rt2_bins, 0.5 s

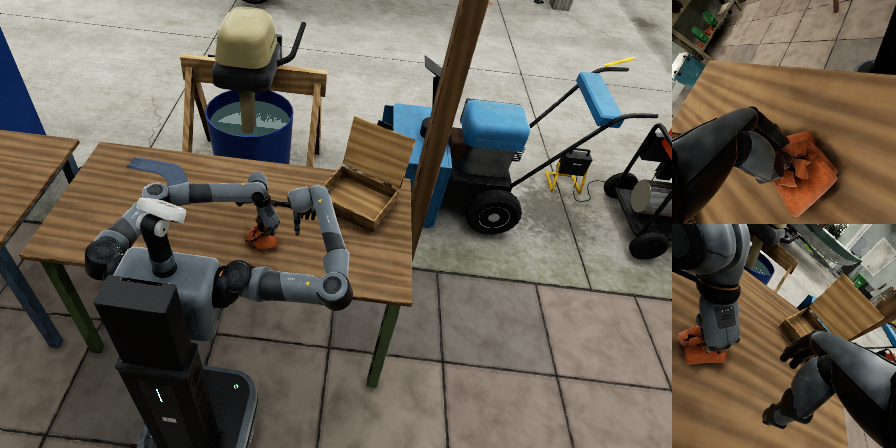R 440 -335 222, -9 1 -100, 99 -11 -9, 73, tips 16 2 124, 28 91 125, 6 91 125, -17 91 121. L 511 -172 72, 17 29 -94, 49 80 34, 0, tips 17 -44 120, 25 -59 125, 6 -57 124, -13 -51 121. Base. Camera -786 -513 1524, 69 3 -72, 12 -99 7

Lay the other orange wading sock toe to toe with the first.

0 128 128 128 128 128 128 61 128 128 128 128 128 128 128 128 128 128 128 128 126 126 121 135 123 121 255 128 128 128 128 128 128 128 128 128 128 128 128 128 128 128
